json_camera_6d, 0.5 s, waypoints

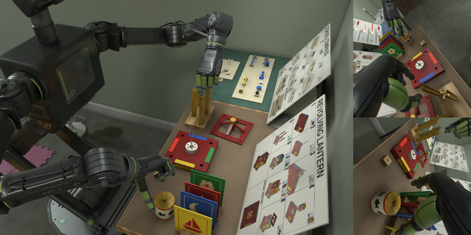R -42 190 771, 46 77 44, 37 -61 70, 96, tips 15 -12 123, 23 102 125, 6 105 125, -10 40 66, -21 39 60. L 94 -102 995, 2 76 65, 38 -60 70, 20, tips 15 -22 124, 15 -71 126, 6 -43 74, -10 -40 66, -21 -39 59. Base. Camera 1540, -2 -76 -65
{"right": {"position": [-0.042, 0.190, 0.771], "rotation": [-0.808, 0.153, 0.569, 0.374, -0.614, 0.695], "gripper": 0.096, "thumb": [0.015, -0.012, 0.123], "index": [0.023, 0.102, 0.125], "middle": [0.006, 0.105, 0.125], "ring": [-0.010, 0.040, 0.066], "little": [-0.021, 0.039, 0.060]}, "left": {"position": [0.094, -0.102, 0.995], "rotation": [-0.925, -0.230, 0.302, 0.379, -0.605, 0.700], "gripper": 0.020, "thumb": [0.015, -0.022, 0.124], "index": [0.015, -0.071, 0.126], "middle": [0.006, -0.043, 0.074], "ring": [-0.010, -0.040, 0.066], "little": [-0.021, -0.039, 0.059]}, "base": [0.000, 0.000, 0.000]}

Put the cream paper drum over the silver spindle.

{"right": {"position": [-0.039, 0.196, 0.780], "rotation": [-0.804, 0.159, 0.573, 0.374, -0.615, 0.695], "gripper": 0.092, "thumb": [0.015, -0.006, 0.124], "index": [0.024, 0.100, 0.125], "middle": [0.006, 0.100, 0.125], "ring": [-0.010, 0.040, 0.066], "little": [-0.021, 0.040, 0.060]}, "left": {"position": [0.094, -0.102, 0.995], "rotation": [-0.925, -0.230, 0.302, 0.379, -0.605, 0.700], "gripper": 0.020, "thumb": [0.015, -0.022, 0.124], "index": [0.015, -0.071, 0.126], "middle": [0.006, -0.043, 0.074], "ring": [-0.010, -0.040, 0.066], "little": [-0.021, -0.039, 0.060]}, "base": [0.000, 0.000, 0.000]}
